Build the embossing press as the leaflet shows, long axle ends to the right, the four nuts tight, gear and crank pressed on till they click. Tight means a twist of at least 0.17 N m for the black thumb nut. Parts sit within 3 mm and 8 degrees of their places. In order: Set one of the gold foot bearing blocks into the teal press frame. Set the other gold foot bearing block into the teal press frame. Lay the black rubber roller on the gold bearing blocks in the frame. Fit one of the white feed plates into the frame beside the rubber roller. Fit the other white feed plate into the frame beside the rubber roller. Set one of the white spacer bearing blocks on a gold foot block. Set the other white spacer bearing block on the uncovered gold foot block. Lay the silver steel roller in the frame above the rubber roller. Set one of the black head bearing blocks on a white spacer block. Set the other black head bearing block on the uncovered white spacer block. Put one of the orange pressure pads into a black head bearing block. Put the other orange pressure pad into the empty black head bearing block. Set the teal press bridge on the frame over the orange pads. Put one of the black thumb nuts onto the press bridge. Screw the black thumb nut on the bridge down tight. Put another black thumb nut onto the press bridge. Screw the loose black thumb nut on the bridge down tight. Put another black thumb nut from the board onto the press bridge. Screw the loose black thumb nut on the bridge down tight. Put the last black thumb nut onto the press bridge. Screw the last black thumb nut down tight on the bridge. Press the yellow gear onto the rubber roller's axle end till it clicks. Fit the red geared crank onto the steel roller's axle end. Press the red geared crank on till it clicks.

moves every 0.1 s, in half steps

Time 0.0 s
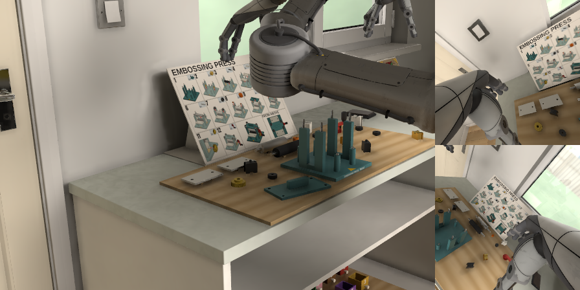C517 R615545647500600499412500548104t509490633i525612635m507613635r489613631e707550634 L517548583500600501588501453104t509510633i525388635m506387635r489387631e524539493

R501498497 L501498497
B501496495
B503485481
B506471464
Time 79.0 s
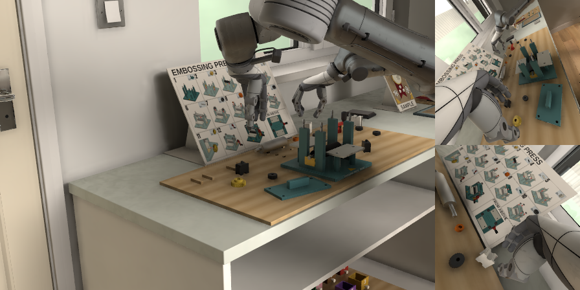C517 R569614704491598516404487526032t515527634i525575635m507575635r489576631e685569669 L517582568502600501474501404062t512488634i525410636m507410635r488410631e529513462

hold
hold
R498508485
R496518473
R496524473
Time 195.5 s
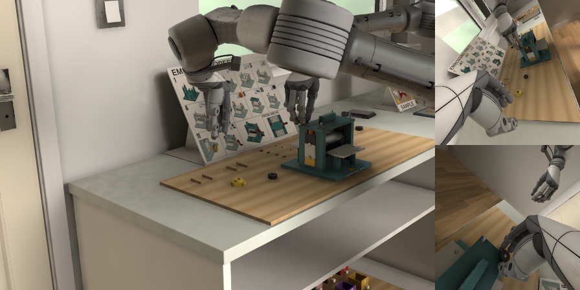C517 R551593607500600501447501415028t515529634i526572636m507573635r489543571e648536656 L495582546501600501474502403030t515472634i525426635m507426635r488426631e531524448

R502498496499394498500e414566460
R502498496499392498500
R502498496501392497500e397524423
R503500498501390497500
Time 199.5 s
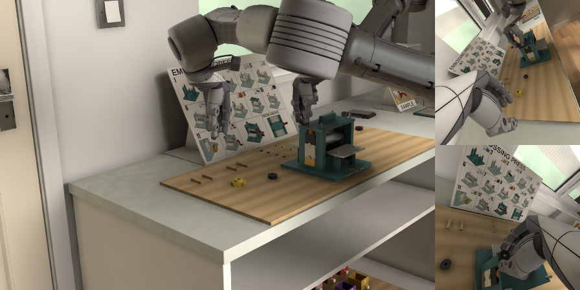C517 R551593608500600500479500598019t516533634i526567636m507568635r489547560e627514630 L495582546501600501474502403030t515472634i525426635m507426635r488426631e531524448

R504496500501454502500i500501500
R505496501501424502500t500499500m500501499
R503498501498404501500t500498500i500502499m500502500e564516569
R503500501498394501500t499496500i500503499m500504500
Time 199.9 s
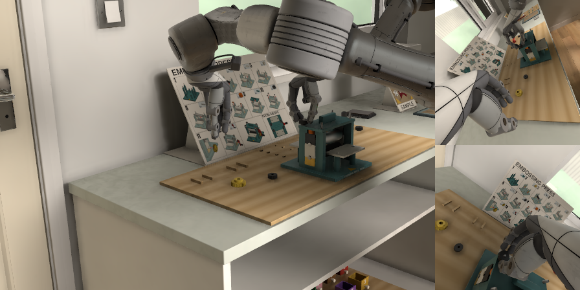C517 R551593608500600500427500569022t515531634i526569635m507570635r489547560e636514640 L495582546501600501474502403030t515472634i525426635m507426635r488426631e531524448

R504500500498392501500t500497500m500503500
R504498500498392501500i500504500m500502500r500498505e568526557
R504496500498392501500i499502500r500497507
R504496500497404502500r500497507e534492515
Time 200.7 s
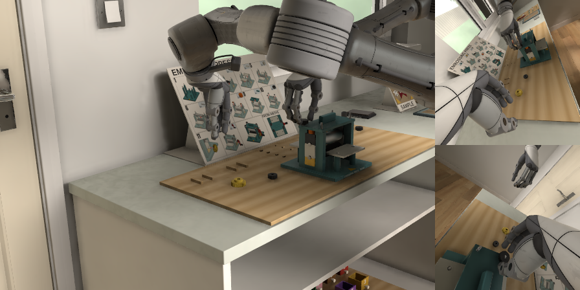C517 R551593607500600501419501441028t515529634i525573635m507572635r489544571e652523654 L495582546501600501474502403030t515472634i525426635m507426635r488426631e531524448

R504500502497412499500
R504500500499402498500
R502498496499394498500
R502498496499392498500
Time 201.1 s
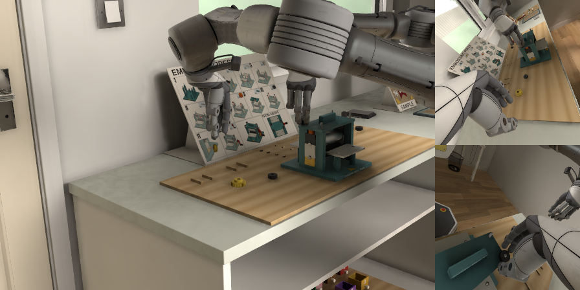C517 R551593607499600501481501402028t515529634i525573635m507572635r489543571e641543653 L495582546501600501474502403030t515472634i525426635m507426635r488426631e531524448

R501498497499392498500e399530427
R502500499501392497500e397504412
R503500498501398497500t500501500i500499500m500498500
R505498497501414497500t500503500i500496500m500496500e428498420
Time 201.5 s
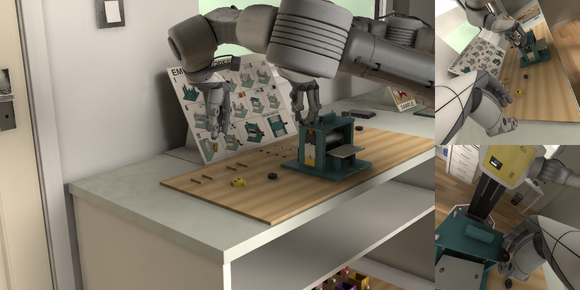C517 R552593607499600500548500412027t515529634i525572635m507572635r489543571e622546638 L495582546501600501474501403030t515472634i525426635m507426635r488426631e531524448

R505498497501438497500e451484436
R503496498503470498500t500503500i500496500m500496500
Rt500498500i500496500m500496500e485488479
Rt500504500i500499500m500499500
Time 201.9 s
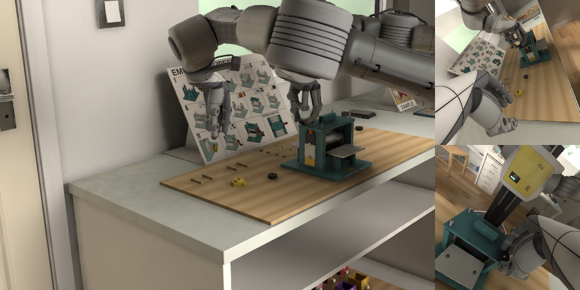C517 R552593607500600500570500429020t515530634i526567635m507567635r489543571e616543630 L495582546501600501474502403030t515472634i525426635m507426635r488426631e531524448

R504498500500510500500t501515496i499495498m499495497r500500498
R503498501500534500500t502522493i499492497m499492496r500500497
R504498500500562500500t501517495i499495498m500494497r500500497e535498544
R506498499500586500500t501517494i499493498m500495498r500500497
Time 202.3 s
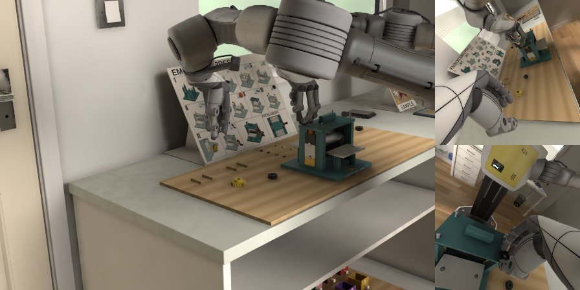C517 R551593607501600501551500414015t516534633i526566634m506565633r489544568e621542636 L495582546501600501474502403030t515472634i525426635m507426635r488426631e531524448

R506500499498600501500t501519493i498492497m500494497r500500497
R506498499499606503500t502522492i498491497m500493497r500500497
R504498500499608503500t502524491i498490496m500491496r500500497e590470563
R504498500497608502500t501523491r500501497
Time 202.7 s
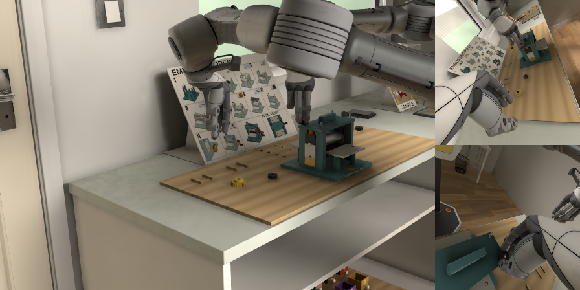C517 R551593607501600502466502406015t516535633i525566634m507566634r489544564e639538651 L495582546501600501474502403030t515472634i525426635m507426635r488426631e531524448

R506498499497602502500t501523491r500501497e572428525
R504500500498592504500t501522492
R503500498499582503500t501521493r500501498
R503500498499576503500t501520493e515396459
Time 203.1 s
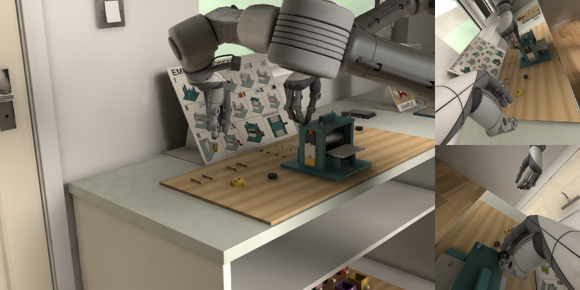C517 R551593607501600501419501442014t516536633i525566634m507566634r489545562e650519652 L495582546501600501474502403030t515472634i525426635m507426635r488426631e531524448

R505500497498568501500t500520493r500501499e506424462
R505500497498564501500t500519493i498490497m499491496r500501499e505490497
R505500497498570501500t500518493e501544525
R506500499499588503500t500518494
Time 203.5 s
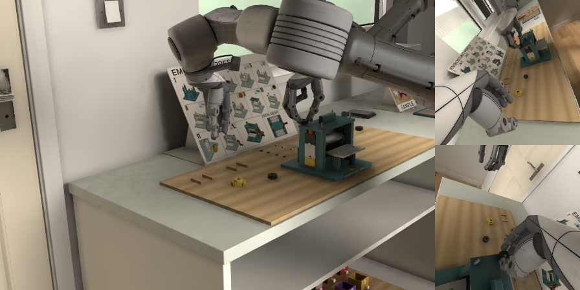C517 R551593607501600500401501490013t516537632i525566634m506566634r489546560e652513649 L495582546501600501474502403030t515472634i525426635m507426635r488426631e531524448

R503500498499602503500t499516495
R502502496501606502500t500509497i499493497m500494497
R502504496500606500500t500510496e426486441
R501504497500606500500t500510496i499494498m500494497
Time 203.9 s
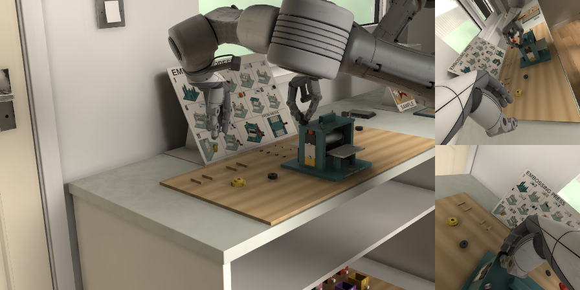C517 R551592608500600499422501563006t517542631i525564633m506564633r489546560e641513642 L495582546501600501474502403030t515472634i525426635m507426635r488426631e531524448

R501504497502600499500t500510496i499495499e423486424
R502504496502584499500t500511496
R502504496502562499500t500510496i499497499m500496498
R503504498502538499500t499502499i500501501m501500500r500499504
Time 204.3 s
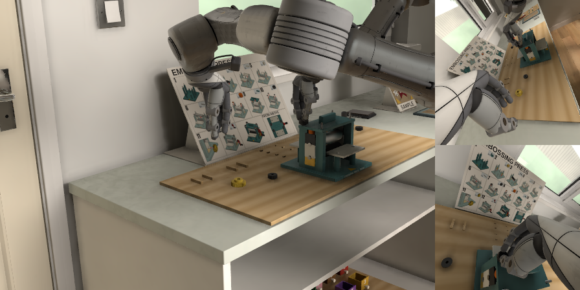C517 R551592608499600500474500597006t517541631i525563633m506564633r489546560e629510630 L495582546501600501474502403030t515472634i525426635m507426635r488426631e531524448

R503504498502508499500t498492502i500507502m501506502r500499506
R504502500499472498500t498487503i501510502m501509502r500496508
R504504500499440498500t497485503i501511502r500498507e537506543
R505504501500412500500t498487502i501509501r500499505
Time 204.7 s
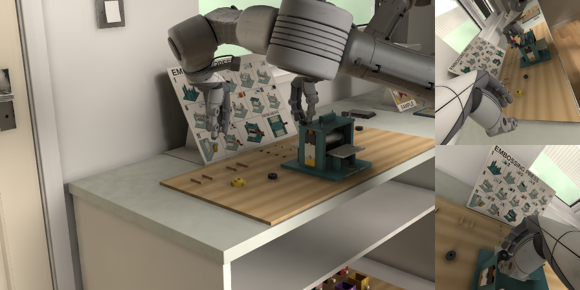C517 R551593608500600500451500587027t515529634i526573635m507572635r489543569e631511633 L495582546501600501474502403030t515472634i525426635m507426635r488426631e531524448

R504498502498398501500t499496500i500503500e569520575
R504498500498392501500t500501500i500499500
R504498500498392501500i500498500e569532566
R503500501498392501500e562522550
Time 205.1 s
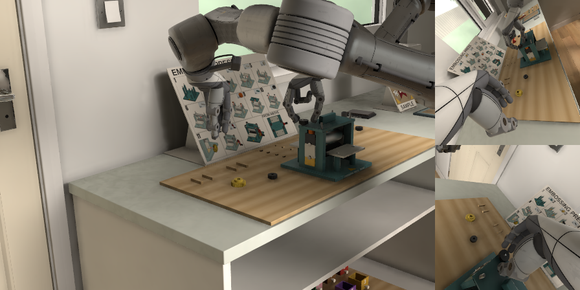C517 R551593607501600500406501535029t515528634i526573635m507573635r489543571e646515647 L495582546501600501474502403030t515472634i525426635m507426635r488426631e531524448

R503500501497396502500e545498525
R503498501497412502500
R501494502497426502500
R499496503498430501500e497540518
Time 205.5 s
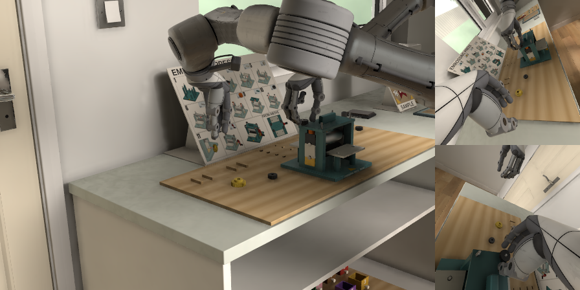C517 R551593607501600500408501462028t515528634i526573635m507573635r489543571e652513650 L495582546501600501474502403030t515472634i525426635m507426635r488426631e531524448

R500496500499426503500e491600540
R504498502498422501500e480624537
R504498502497414499500
R503500498499402498500
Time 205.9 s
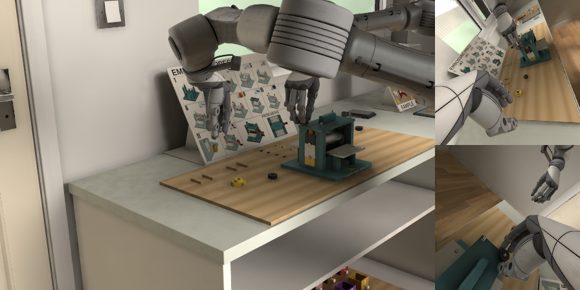C517 R551593608500600500447500415028t515528634i526573635m507573635r489543571e648535656 L495582546501600501474501403030t515472634i525426635m507426635r488426631e531524448

R502500496499394498500
R501500497499392498500e400548440
R502500499501392497500
R503500498501392497500e398504409
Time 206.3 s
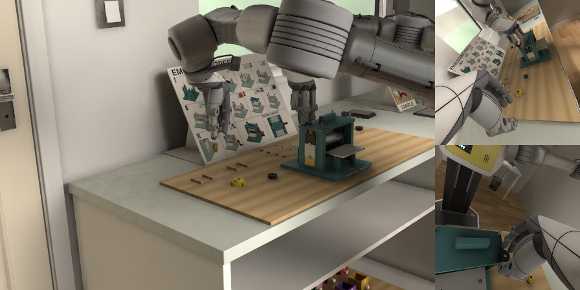C517 R551594607499600499525499403028t515528634i526573635m507573635r489543571e630546646 L495582546501600501474501403030t515472634i525426635m507426635r488426631e531524448

R503498498502402496500t501504500i500497500m500497500
R503496498503420498500t501505500i500496500m500495500e431496422
R504498500503446498500i500496500m500495500e458490444
R504498500503476498500t500499500i500496500m500495500
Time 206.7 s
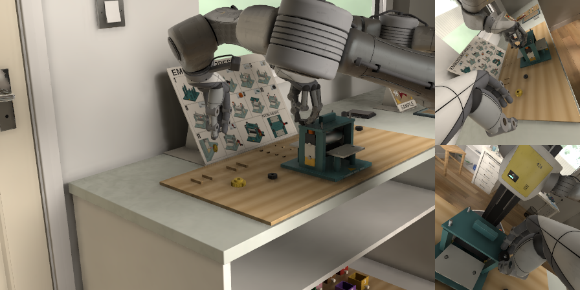C517 R552593607500600499570499428021t515531635i526569635m507568635r489543571e617544632 L495582546501600501474502403030t515472634i525426635m507426635r488426631e531524448

R504498500t500503499i499500500m500499500
Rt501512497i499496499m500496498r500500498
Rt502519495i499494498m500494497r500500497
R504498500502514499500t501513497i500497499m500497498r500500497
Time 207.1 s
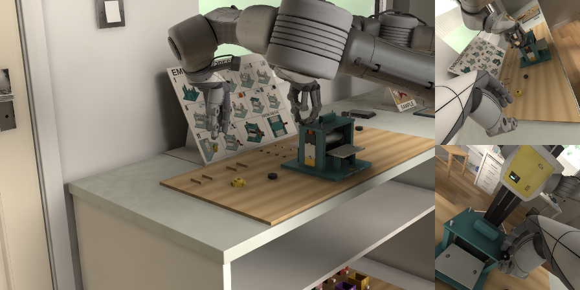C517 R552594607500600500570500429018t516533634i525566635m507566635r489543569e616544631 L495582546501600501474502403030t515472634i525426635m507426635r488426631e531524448

R504498500503538501500t501514496i500497499m499496498r500500497
R506498499501566502500t501515496i499496499m499495498r500500497e541496550
R507498500500590500500t501517494i499495498m499494497r500500497
R504498500498604501500t502519494i499494498m500493498r500501497e581488575
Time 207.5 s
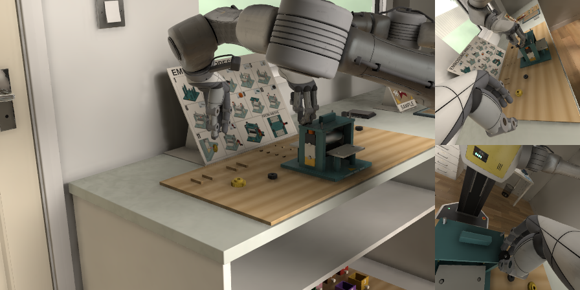C517 R551594607501600502522501403016t516534634i525566634m506566634r489543565e625543641 L495582546501600501474502403030t515472634i525426635m507426635r488426631e531524448

R504496500498608501500t502521493i499493498m500493497r500501497
R503496498498608501500t502522492i499492497m500492497r500501497e586458556
R503498498499608503500t502523492i498490497m500490496r500501497
R503496498498602504500t502522492e569422520
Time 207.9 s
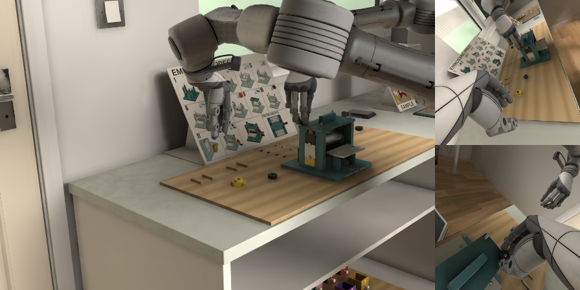C517 R551594607502600501445502417016t516534634i525567634m507566634r489545561e643533653 L495582546501600501474502403030t515472634i525426635m507426635r488426631e531524448

R503496498498590504500t502522493r500501499
R503498498499582503500t501521493m499492497r500502499e526392469
R502498496499570503500t501521493i499491497e507384445
R503496498499560503500t501520493m500493497
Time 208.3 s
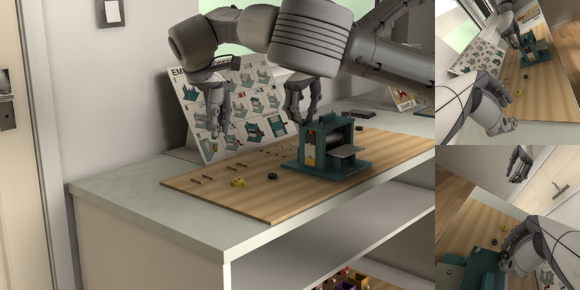C517 R551594607502600500411502455016t516534634i525566635m506565634r489547560e650510646 L495582546501600501474502403030t515472634i525426635m507426635r488426631e531524448

R506498499499556503500t501519494i499492498m500494498e498448462
R505498497501560502500t501518494e501508506
R505498497501578502500t501517495i499492498
R503498498499596503500t500516495
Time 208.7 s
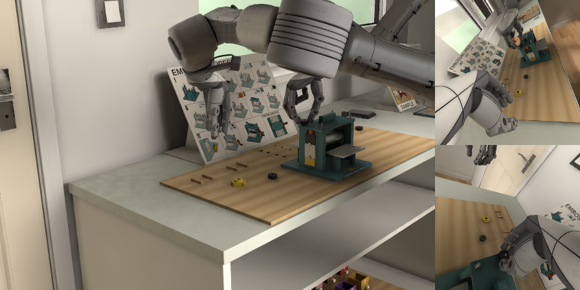C517 R551593607502600499400502503016t516535634i525567635m506566635r489547560e650506644 L495582546501600501474502403030t515472634i525426635m507426635r488426631e531524448

R502498496499604503500t500515495e449498465
R501498497501606502500t500514496i499492497m500494497
R502498499503608501500t500513496e427478422
R503498498502604499500t500513496
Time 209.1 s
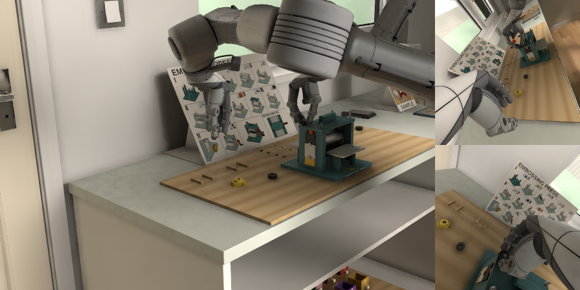C517 R551594608499600498439501579016t516534634i526567635m507566634r489547560e638503633 L495582546501600501474502403030t515472634i525426635m507426635r488426631e531524448

R503498498502588499500t500514496i498493498m500495498e437492423
R503498498503568501500t500511497i499495498m500496498
R503496498503544501500t500504499i500498499m500498499
R503496498502520499500t500499500i501500500m500499500
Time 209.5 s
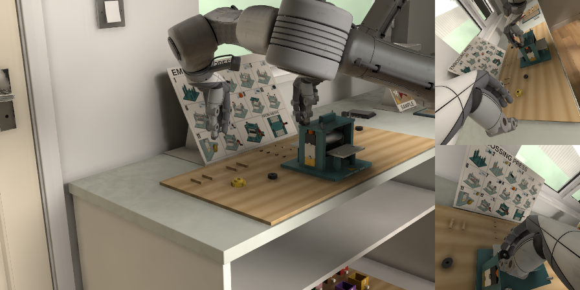C517 R551593608499600499477501597017t516534634i526568635m507567635r489547560e628502622 L495582546501600501474502403030t515472634i525426635m507426635r488426631e531524448

R503496501502484499500t500499500m499500500
R501498502502450499500t500499500i499500500m500500499
R503498501500420500500t500499500i499501500m500501500e546506559
R503498501498400501500t499497500i499503500m500503500
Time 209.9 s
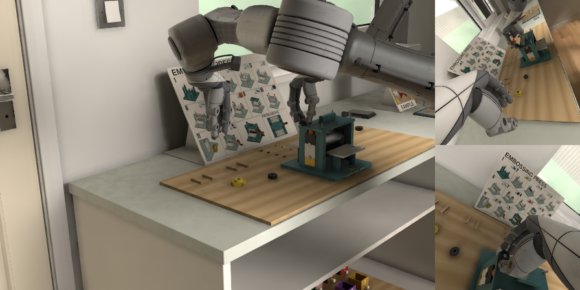C517 R551593608500600499439501579020t516533634i526569635m506568635r489547560e634502628 L495582546501600501474502403030t515472634i525426635m507426635r488426631e531524448

R503498501498394501500t499496500i500504500m500504500e569524582
R503498501498392501500i500502500m500504500
R504498500498392501500r500498504e560522560
R505498501497396502500i500501500r500499505e543502530
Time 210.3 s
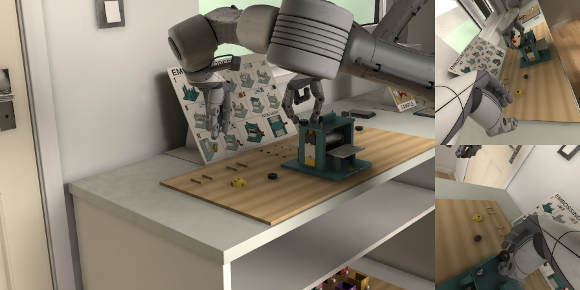C517 R551594607502600500401502511027t515529634i526572635m506572635r489546562e647506643 L495582546501600501474502403030t515472634i525426635m507426635r488426631e531524448

R505498501497414502500r500499506e520478498
R501494502497432502500r500499506
R498494501499442503500r500499505e499516510
R500498500499442503500r500498504e504586558
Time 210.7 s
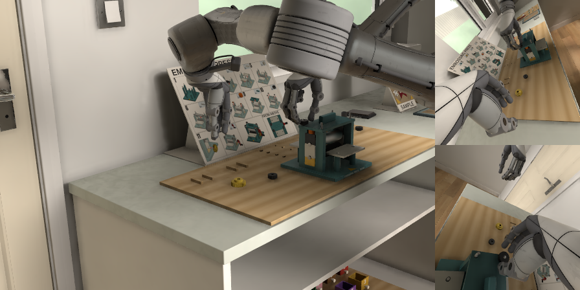C517 R551593607501600500406501465028t515529634i526573635m506573635r489545569e650504643 L495582546501600501474502403030t515472634i525426635m507426635r488426631e531524448

R505502501499432498500e498646580
R505500501499422498500r500499502e482654561
R504498502499410498500r500500501
R501498497500400500500
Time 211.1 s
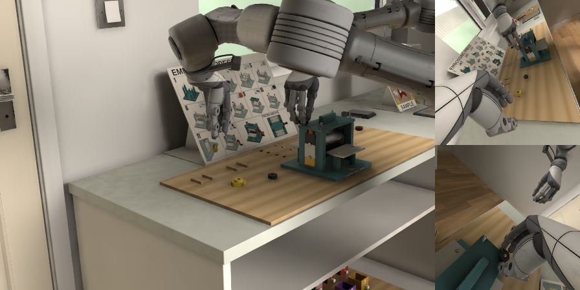C517 R551593607501600501449501414028t515529634i526573635m506573635r489543571e647532655 L495582546501600501474501403030t515472634i525426635m507426635r488426631e531524448

R501500495499394498500e418572462
R503502498499392498500
R503500501501390497500e402532423
R503500501502392496500m500501500e400510408
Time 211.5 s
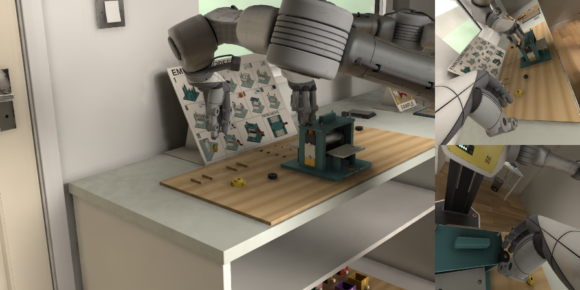C517 R551594607499600499528500404028t515529634i526573635m506573635r489543571e629544645 L495582546501600501474501403030t515472634i525426635m507426635r488426631e531524448

R503498498503404498500t501503500i500497500m500497500
R504496500503422498500t501504500i500496500m500496500e436500426
R504498502503448498500t501504500i500496500
Rt500499500i500496500m500496500
